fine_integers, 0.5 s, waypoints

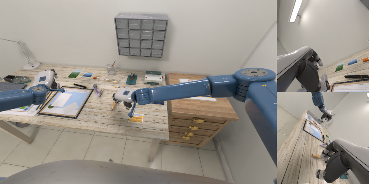R 625 187 866, 25 14 -96, 40 89 23, 50, tips 22 30 177, 30 102 178, 6 101 178, -18 101 173, -39 104 155. L 732 722 940, 59 30 -75, -67 -34 -66, 18, tips 24 -39 155, 24 -95 156, 9 -62 105, -14 -57 94, -30 -55 85. Camera 138 15 1496, 70 9 -70, 13 -99 0
62487,18688,86590,6331,28408,2798,4992,2176,3024,17668,2957,10183,17811,567,10108,17796,-1776,10150,17276,-3910,10411,15488,73234,72158,93985,-21110,12984,-4891,1811,2414,-3885,15468,2425,-9477,15612,866,-6173,10528,-1402,-5723,9395,-3014,-5536,8461

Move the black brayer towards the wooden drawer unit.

66072,22437,84676,3177,29636,1387,4544,2081,3283,17670,2958,10009,17808,568,9966,17794,-1777,10098,17279,-3902,10384,15488,73235,72136,94001,-21109,12990,-4902,1808,2434,-3827,15421,2358,-9385,15602,859,-6186,10551,-1406,-5728,9389,-2978,-5535,8476
